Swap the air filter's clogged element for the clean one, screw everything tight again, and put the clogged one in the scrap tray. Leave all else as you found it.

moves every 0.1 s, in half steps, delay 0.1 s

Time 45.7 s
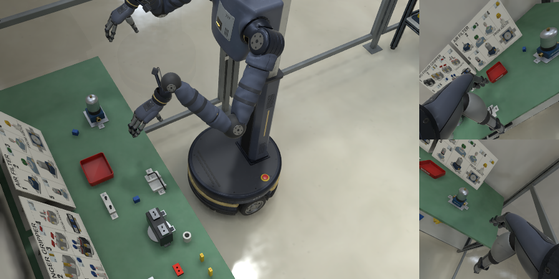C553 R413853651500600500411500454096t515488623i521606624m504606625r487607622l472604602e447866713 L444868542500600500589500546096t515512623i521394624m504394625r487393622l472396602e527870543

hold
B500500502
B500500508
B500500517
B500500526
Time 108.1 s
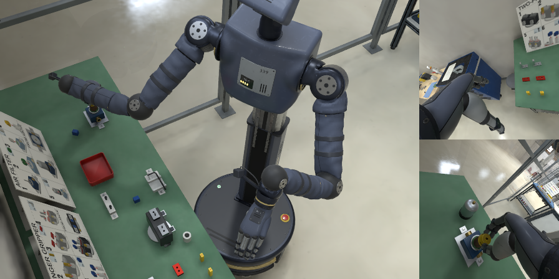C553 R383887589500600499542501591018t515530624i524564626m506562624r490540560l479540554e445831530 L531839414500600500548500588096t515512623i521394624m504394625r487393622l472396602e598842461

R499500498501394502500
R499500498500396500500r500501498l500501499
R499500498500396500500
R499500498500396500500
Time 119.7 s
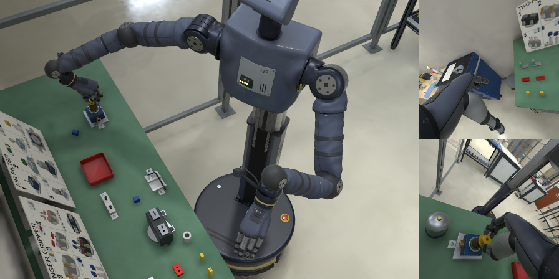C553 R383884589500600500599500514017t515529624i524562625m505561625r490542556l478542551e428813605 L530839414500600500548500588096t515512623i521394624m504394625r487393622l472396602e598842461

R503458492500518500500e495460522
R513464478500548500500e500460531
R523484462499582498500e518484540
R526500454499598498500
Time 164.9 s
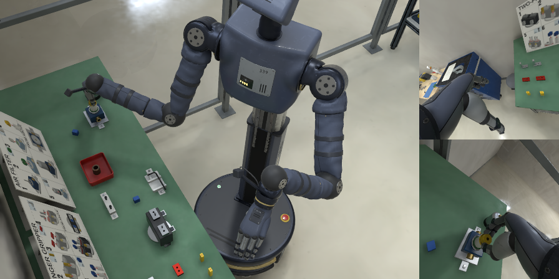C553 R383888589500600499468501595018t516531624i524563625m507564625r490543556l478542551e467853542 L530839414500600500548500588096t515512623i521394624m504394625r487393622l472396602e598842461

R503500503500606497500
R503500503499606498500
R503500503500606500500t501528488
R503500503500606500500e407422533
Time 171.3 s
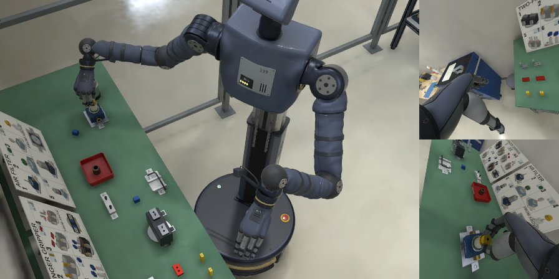C553 R383888589500600500473500404017t515530624i524562625m505563625r490540562l479540555e463847609 L531839414500600500548500588096t515512623i521394624m504394625r487393622l472396602e598842461

R500500500500606500500e573550435
R500502500502606499500r500501497l500500498
R500502500502606499500e542538401
R501502502500606500500
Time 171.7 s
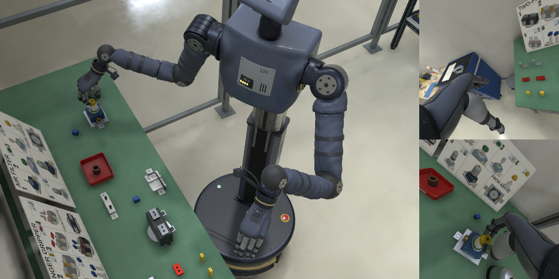C553 R383887589500600499411500454017t515530624i524562625m505563626r490540559l479540553e479858595 L531839414500600500548500588096t515512623i521394624m504394625r487393622l472396602e598842461

R501502502502606499500i497484494r499501499l500501499
R501502502503606497500
R501502502502606499500
R501502502502606499500r500501499l500501499
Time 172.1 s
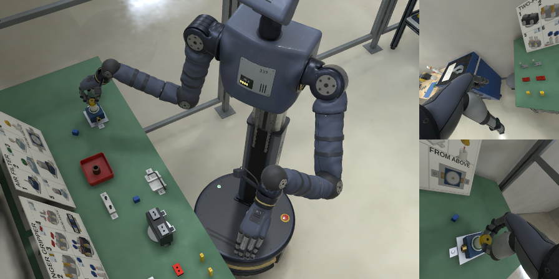C553 R383887589499600499405500533017t515530624i524562625m505563626r490541557l479541552e481862569 L530839414500600500548500588096t515512623i521394624m504394625r487393622l472396602e598842461

R501502502500608497500
R501502502500608497500
R501502502502606496500
R504502502500606497500e413448466
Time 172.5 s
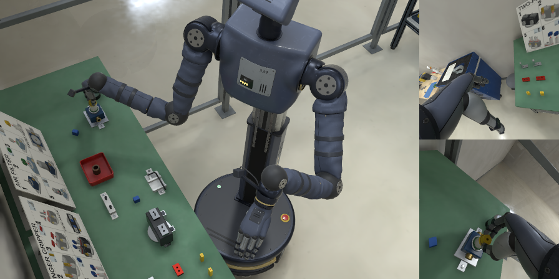C553 R383887589498600499459500591017t515530624i524562625m505562626r490542556l478542551e470855545 L530839414500600500548500588096t515512623i521394624m504394625r487393622l472396602e598842461

R503502503500606497500
R503502503500606497500e400432491
R503502500499606498500t501530488m501485493r500501499
R503502500499606498500e406426525
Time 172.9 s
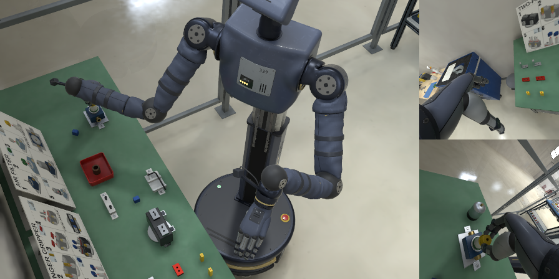C553 R383888589499600500538500593017t516529624i524562625m505561625r490542556l478542551e450842540 L530839414500600500548500588096t515512623i521394624m504394625r487393622l472396602e598842461

R503502500499606498500e407416535
R501502502498606501500e413414546
R501502502498606501500e427422560
R503502500498606501500e442440568
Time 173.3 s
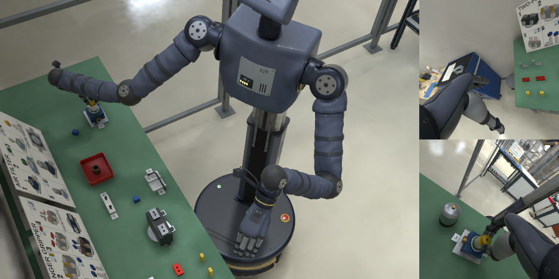C553 R383888589500600500593500536017t514529624i524561625m507562626r490543556l478542551e430824546 L530839414500600500548500588096t515512623i521394624m504394625r487393622l472396602e598842461

R502502499499582498500
R500502500499540498500
hold
Rt506531488i498487495
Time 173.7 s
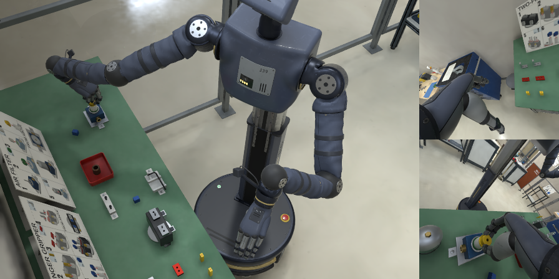C553 R383888589501600500598499480017t512529624i524560625m507562626r490543556l478542551e422815558 L530839414500600500548500588096t515512623i521394624m504394625r487393622l472396602e598842461

hold
R502502499t503516496i498493498m499492497
Rt499500500i499500500m499500500
R502500499500496503500t499499500i499502500m500502500
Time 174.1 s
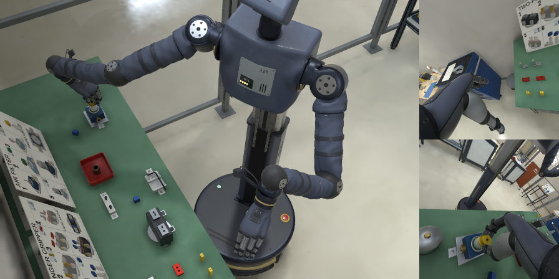C553 R383888589501600500598499479018t513528624i525560625m507562626r490543556l478542551e422815558 L530839414500600500548500588096t515512623i521394624m504394625r487393622l472396602e598842461

R502500499500492503500t500498500i500503500m501503500
R500502500500468500500t500497500i500504500m501504500
R498502501500428500500t500494499i500508500m500508500r500499502l500499501
R500500500501402502500t502494499i500508500m499508499r500498506l501498505e537532423
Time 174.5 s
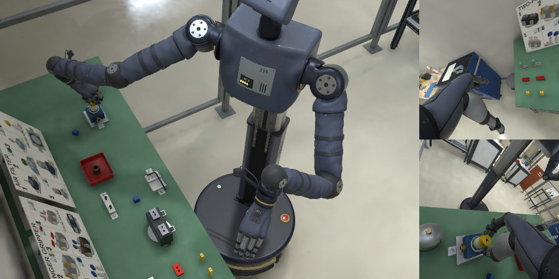C553 R383888589500600499600500490025t512525625i524564625m508565626r490543556l478542551e423817555 L530839414500600500548500588096t515512623i521394624m504394625r487393622l472396602e598842461

R502498499501394502500t502497500i500506500r500499504l500499504
R500496497501392502500m499502500r500497504l501498504
R500498500503392500500t501501500r500499505l500499504e578550422
R500500503503392500500t501501500i500501500l501500504
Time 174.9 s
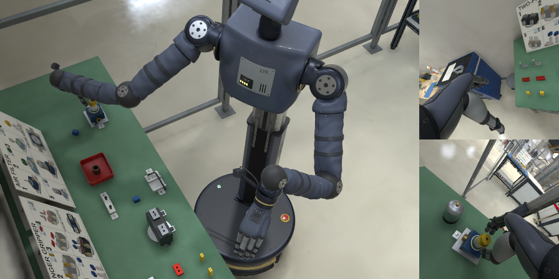C553 R383888589500600499578501563037t514520624i524572625m506573625r490541561l478540555e435825538 L530839414500600500548500588096t515512623i521394624m504394625r487393622l472396602e598842461

R500500503501392502500r500501503
R500498503501392502500
R501498502501392502500r500500501l500500501
R501498502501392502500
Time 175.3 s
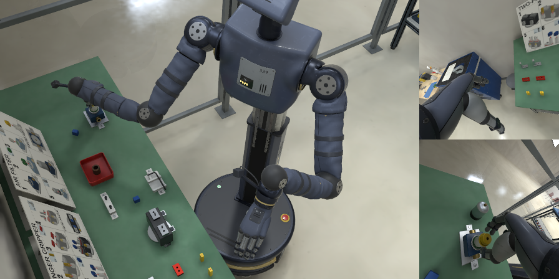C553 R383888589501600499497501600037t515521624i524573625m506573625r490540565l479539559e457838526 L530839414500600500548500588096t515512623i521394624m504394625r487393622l472396602e598842461

R500498503501392504500
R500498503501392504500e562558544
R500498503500392503500
R500498503500392503500
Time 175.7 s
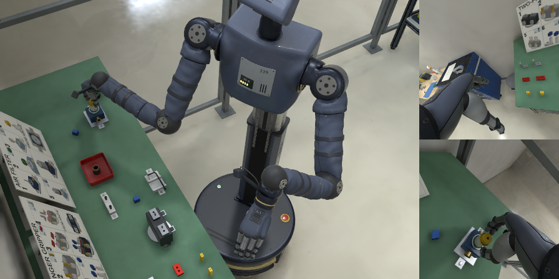C553 R383888589501600500432501573037t515521624i524573625m506573625r490540566l479539560e468846530 L530839414500600500548500588096t515512623i521394624m504394625r487393622l472396602e598842461

R498496504500392503500
R498496504498392501500
R498496501497390503500
R498498501497390503500e480510625
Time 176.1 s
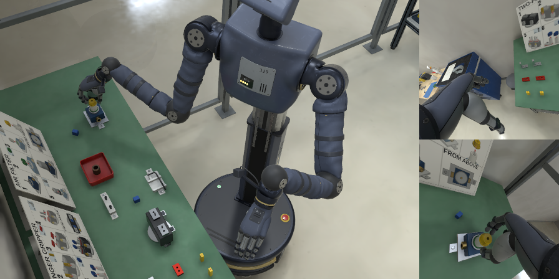C553 R383888589501600501400501490037t515521624i524573625m506573625r490540566l479539560e473859561 L531839414500600500548500588096t515512623i521394624m504394625r487393622l472396602e598842461

R498498501498392501500
R498496501498392501500
R498496501497392500500e443466596
R498498501497392500500
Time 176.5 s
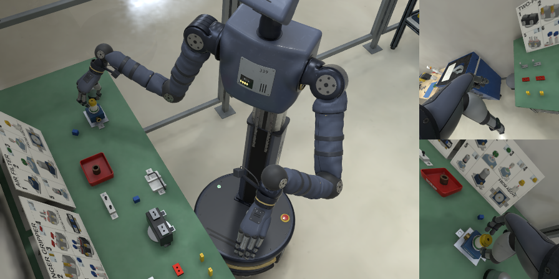C553 R383888589500600501432501427037t515521624i524573625m506573625r490540566l479539560e467858580 L530839414500600500548500588096t515512623i521394624m504394625r487393622l472396602e598842461

R497496500496392501500e436442589
R500496500498392501500e438426600
R501496502498392501500e432410595
R501498504499418498500e441422564
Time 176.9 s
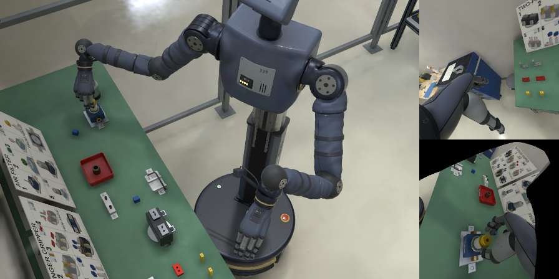C553 R383888589499600501507501400037t515521624i524573625m506573625r490540566l479539560e453845599 L530839414500600500548500588096t515512623i521394624m504394625r487393622l472396602e598842461

R501498504499462498500
hold
hold
hold
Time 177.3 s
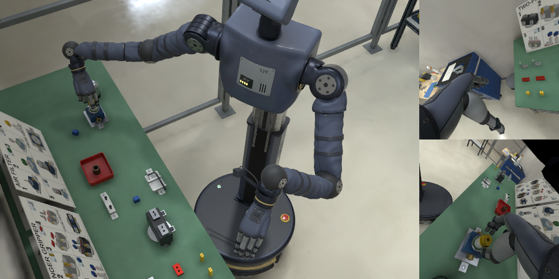C553 R383888589500600500543500410037t515521624i524573625m506573625r490540566l479539560e446836607 L530839414500600500548500588096t515512623i521394624m504394625r487393622l472396602e598842461

hold
Rt500504500i500497500m500496500
Rt500511500i500489500m500488500e501494510
R500500500500502500500t500511500i500489500m500488500
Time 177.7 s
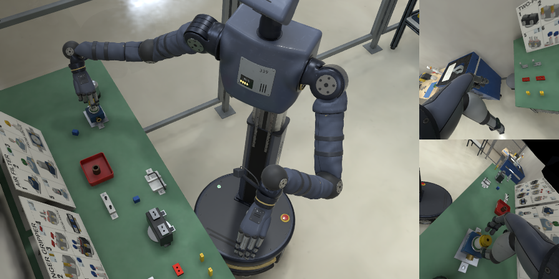C553 R383888589500600500543500410035t515521624i524572625m506572625r490540566l479539560e446836607 L530839414500600500548500588096t515512623i521394624m504394625r487393622l472396602e598842461

R500498500500504500500t500511500i500489500e503494510
R500500500500510500500t500498500i500495500m500500499e508498509
R500500500500520500500t501507498i499498499m500495498
R500502500500552500500t502519494i498493497m500489495r500500497l500500498
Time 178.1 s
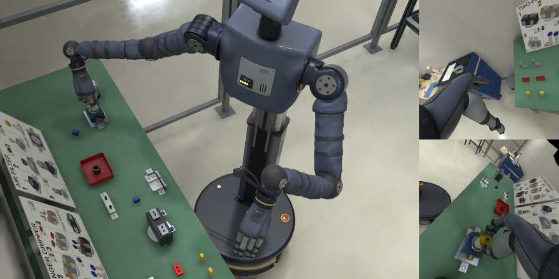C553 R383888589500600500540500408020t515527625i525562626m506564626r490540566l479539560e447834610 L530839414500600500548500588096t515512623i521394624m504394625r487393622l472396602e598842461

R500502500500582500500t503524492i498491496m499487495l501500497
R501500502500596500500t503524492m499488495r500500497
R501500502500600500500t503526490i498489496m499487494r500500497l501501497
R502500499500598500500t503528489i497487495m500485493r500500497e584558465
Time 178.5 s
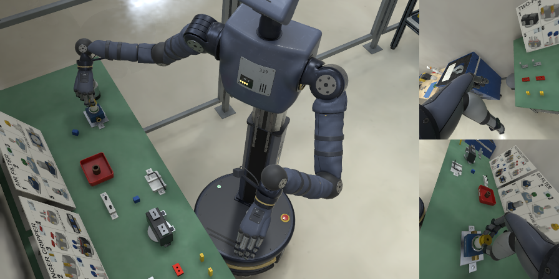C553 R383888589500600500487500401018t515529624i524562625m506563625r490540563l479539557e460844610 L530839414500600500548500588096t515512623i521394624m504394625r487393622l472396602e598842461

R502500499501598502500t503529488i497486495m500484493r500500497l500500498
R500500500501598502500r500500497l500500498
R500500500500598500500l500500498e554542425
R500500500500600500500
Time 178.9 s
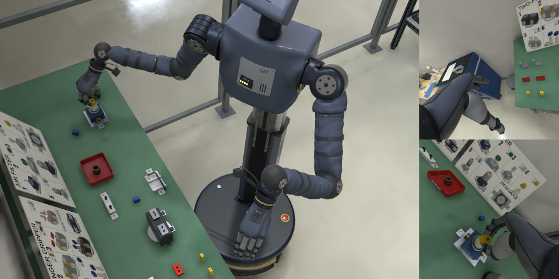C553 R383888589500600500422500437017t515530624i524562625m506563626r490540559l479540554e476855601 L530839414500600500548500588096t515512623i521394624m504394625r487393622l472396602e598842461

R500502500500600500500r500501498l500501498
R500502500502598499500
R501502502502598499500e494510376
R501502502502598499500r499501499l500501499
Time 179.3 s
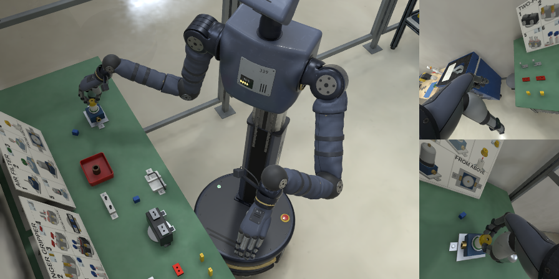C553 R383888589500600499400500508017t515530624i524562625m506564626r491541557l479541552e483862580 L531839414500600500548500588096t515512623i521394624m504394625r487393622l472396602e598842461

R501500502500598497500
R501500502500598497500
R501500502502594499500r500502499
R501500502503578497500
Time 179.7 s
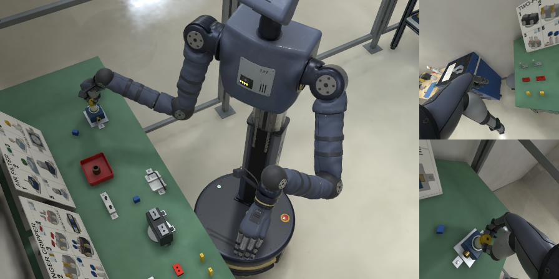C553 R383888589499600499432500574017t515530624i524562625m506563626r490542556l478542551e476859554 L530839414500600500548500588096t515512623i521394624m504394625r487393622l472396602e598842461

R503500503500562497500e456476470
R504500502500554497500
R504500502500552497500
R504500502500552500500
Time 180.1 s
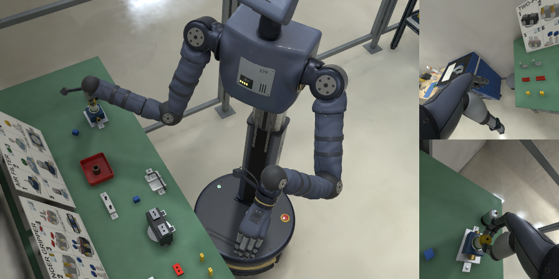C553 R383888589500600500483500598017t515530624i524562625m506563626r490543555l478542551e464852543 L530839414500600500548500588096t515512623i521394624m504394625r487393622l472396602e598842461

R504500502500552500500
R504500502499552498500
R504500502499552498500e450464490
R504500502499552498500
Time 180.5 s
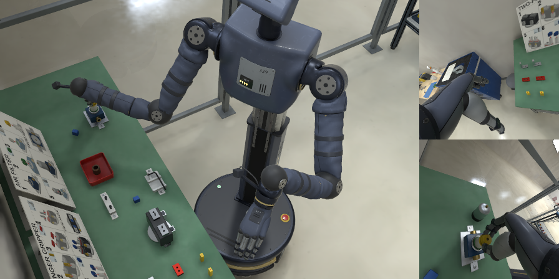C553 R382888589499600500517500599017t514530624i524562625m506563626r490543555l478542551e457847541 L530839414500600500548500588096t515512623i521394624m504394625r487393622l472396602e598842461

R506500500499554498500
R506500500499554498500t507529489
R506500500499550498500
R507500499499538498500
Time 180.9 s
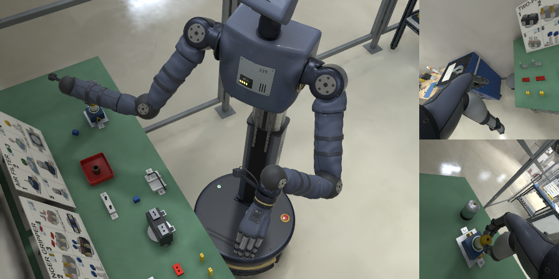C553 R382888589499600501554500584017t511530624i524561625m507563626r490543555l478542551e446839541 L530839414500600500548500588096t515512623i521394624m504394625r487393622l472396602e598842461

R506500498497524500500t509530488
R506500498497520500500e483484502
R506500498499518498500
R506500498499518498500t511530488
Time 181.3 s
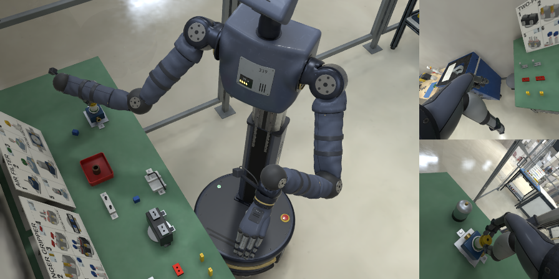C553 R382888589499600500571500570017t511529624i524560625m507563626r490543555l478542551e440835543 L530839414500600500548500588096t515512623i521394624m504394625r487393622l472396602e598842461

R506500498497518500500
R502498499500496500500
Rt512530488
hold
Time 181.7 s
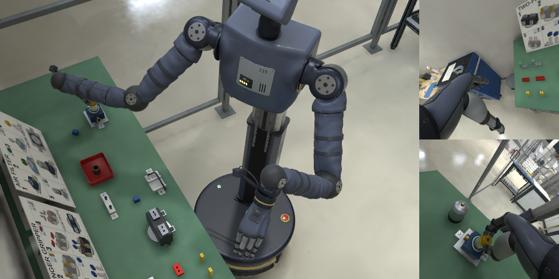C553 R382888589500600501574499567017t511530624i524560625m507563626r490543555l478542551e439834543 L530839414500600500548500588096t515512623i521394624m504394625r487393622l472396602e598842461

hold
hold
R503498500497500500500t508520494i498491497m499489496
Rt502505499i499498499m500497499
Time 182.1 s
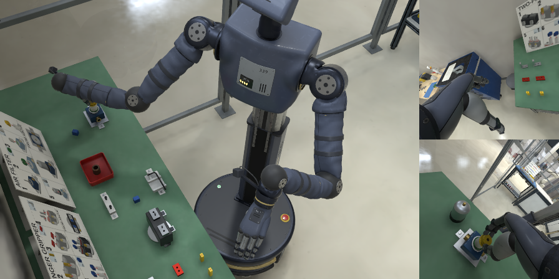C553 R382888589500600501574499567017t512529624i524560625m507563626r490543555l478542551e439834543 L530839414500600500548500588096t515512623i521394624m504394625r487393622l472396602e598842461

R503498500498498501500t500499500i500501500m500501500
R503498500498496501500t500498500i500503500m500502500
R502486499500480500500t501497500i500504500m500503500
R501474502500458500500t501496500i500505500m500505500r500499501l500500501
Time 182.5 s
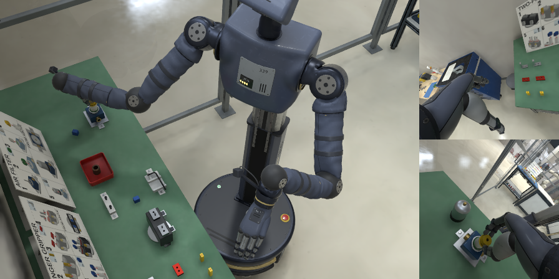C553 R382888589500600500573501569022t511527624i525563625m507565626r490543555l478542551e440834543 L530839414500600500548500588096t515512623i521394624m504394625r487393622l472396602e598842461

R499466511500432500500t502489500i500513500m500512499r500498504l500498504
R495462522500410500500t502482500i499520500m500519499r500497505l500499503
R494474539500400500500t502484500i499518500m500517499r500499506l501498505
R490488556500396500500m500510500l500500503
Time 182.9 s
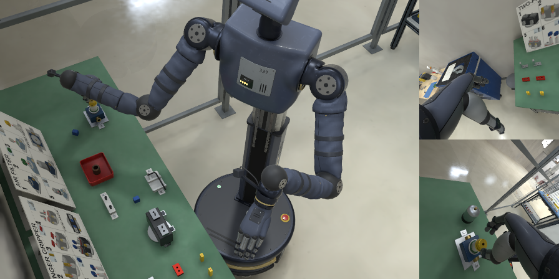C553 R382881592500600499532501595046t513516624i525577625m507578625r490541559l478540554e450842540 L530839414500600500548500588096t515512623i521394624m504394625r487393622l472396602e598842461

R488496569501396502500r500500502l500500503
R487502574500396503500r500500502l500500502
R487504574498396501500r500500502
R487504571501398502500r500500502e530532621
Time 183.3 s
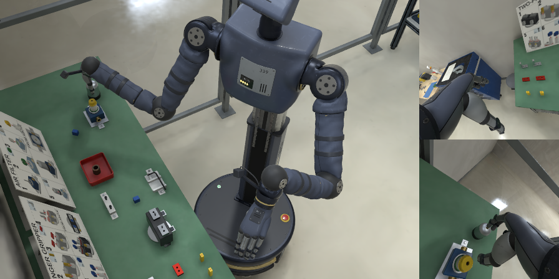C553 R379880607500600499446501584066t514506624i524587625m507588625r490541564l478540558e463855557 L530839414500600500548500588096t515512623i521394624m504394625r487393622l472396602e598842461

R490508559500408503500r500500502l501500501
R492516543498420501500
R494520524498440501500
R498518510498462501500l500499501
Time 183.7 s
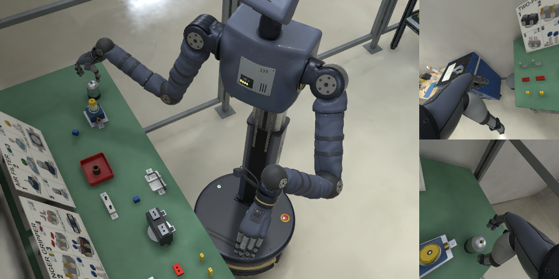C553 R377881618501600500408500538066t514506624i524587625m507588625r490541566l479540559e467858576 L530839414500600500548500588096t515512623i521394624m504394625r487393622l472396602e598842461

R500512503498482501500
R500504500498494501500
hold
hold
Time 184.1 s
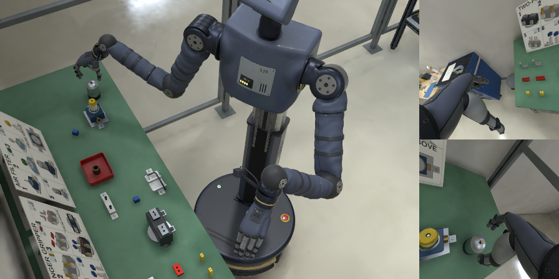C553 R377884619500600500402500521066t514506624i524587625m507588625r490540566l479539560e469858582 L530839414500600500548500588096t515512623i521394624m504394625r487393622l472396602e598842461

hold
hold
R500520500i500501500m500501500
R501542502
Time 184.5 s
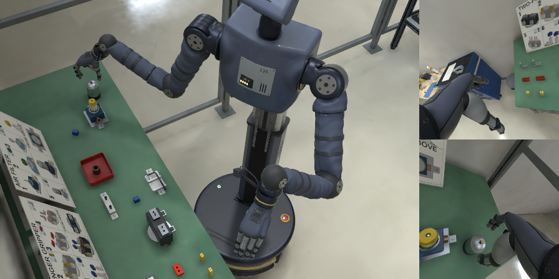C553 R377886619500600499402500521067t514506624i524587625m507588625r490540566l479539560e469858582 L530839414500600500548500588096t515512623i521394624m504394625r487393622l472396602e598842461

R503556503
R503560503
R503550500
R503536500
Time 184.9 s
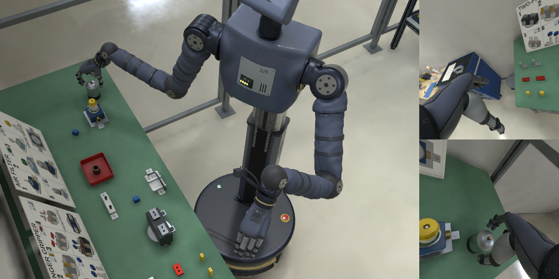C553 R377898620500600499402500521067t514506624i524588625m507589625r490540566l479539560e471859582 L530839414500600500548500588096t515512623i521394624m504394625r487393622l472396602e598842461

R501518502
hold
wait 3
Rt501509500i500491500m500492500
R500500500502498499500t501513500i500487500m500488500
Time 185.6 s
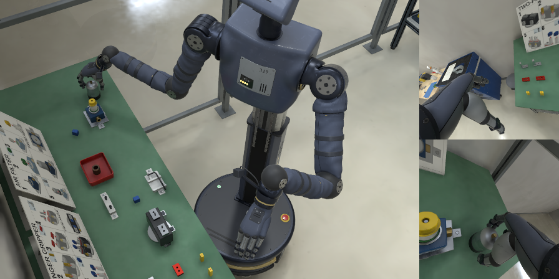C553 R377900620500600499402500521067t514506624i524588625m507589625r490540566l479539560e472859582 L530839414500600500548500588096t515512623i521394624m504394625r487393622l472396602e598842461

Rt500512500i500487500m500488500
Rt500510500i500492500m500488500
R502500499500498500500t500506499i499497500m500497499l500500499
R502498499500496500500t502524495i498489498m499491497r500500497l500500498
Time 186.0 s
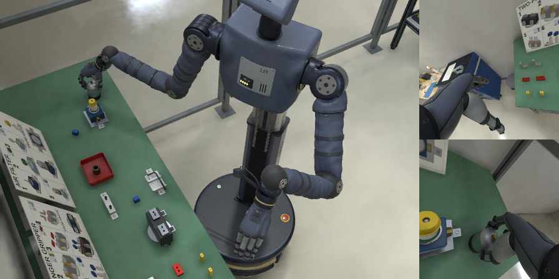C553 R377900620500600500402500520046t515515625i524577626m507576626r490540566l479539560e472859582 L530839414500600500548500588096t515512623i521394624m504394625r487393622l472396602e598842461

R502486499500482500500t504540487i498481495m499484493l501500497
R500468500498462501500t504543485i498478495m499480493r500500497
R500446500498438501500t505544483i498475493m500478492r500500497l501501497e495482571
R501432502500418500500r500500497e482470587
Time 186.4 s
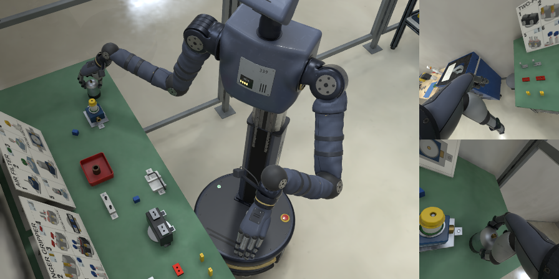C553 R377897619500600500400500505043t515518624i524576625m506576625r490540563l479539557e472858587 L530839414500600500548500588096t515512623i521394624m504394625r487393622l472396602e598842461

R501422502500408500500r500500497l501500498e467454594
R500420500498404501500r500500497l500500498e453442590
R500424494497402500500e442434576
R501434489499402498500t505544483r500501497l500500498
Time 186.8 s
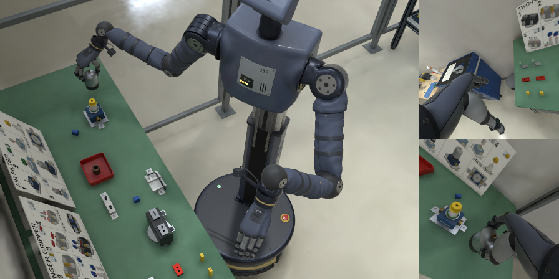C553 R378881620500600501419500442043t515518624i525576625m507576625r490540560l479539554e466849606 L530839414500600500548500588096t515512623i521394624m504394625r487393622l472396602e598842461

R503448479500402500500
R504460470500402500500l500501498e443422544
R506472464499402498500e448410550
R507482459499402498500r499501499e447404543
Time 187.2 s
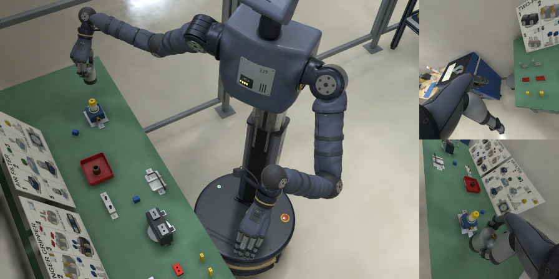C553 R378869614499600501489501401043t515518624i525576625m507576625r491541557l479540552e450828621 L530839414500600500548500588096t515512623i521394624m504394625r487393622l472396602e598842461

R509490455499402498500e444404524
R511494451499404498500r499502499l500501500e439410502
R510496450499404498500e438420482
R508498448499402498500e440424470
